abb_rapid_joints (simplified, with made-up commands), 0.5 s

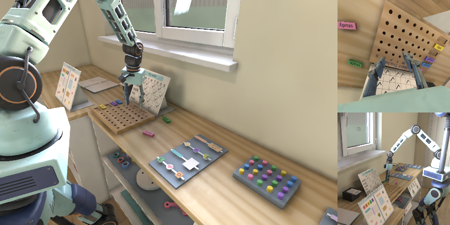R joints -43 44 3 99 13 33 -20, 373 415 859, -5 17 -98, -81 57 14, 62. Torso joints 380. Base. Camera 204 -481 1281, 33 82 -48, 92 -38 -2
MoveAbsJ [-43.3,43.5,3.3,99.3,12.7,32.7,-19.5], v10, fine, tool0;
g_MoveTo 61.9;
Set_torso [379.6];
Set_base [0.0,0.0,0.0];

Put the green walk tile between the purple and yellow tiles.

MoveAbsJ [-42.3,45.3,-4.7,94.5,14.4,38.6,-7.2], v200, fine, tool0;
Set_base [-0.1,0.1,0.0];
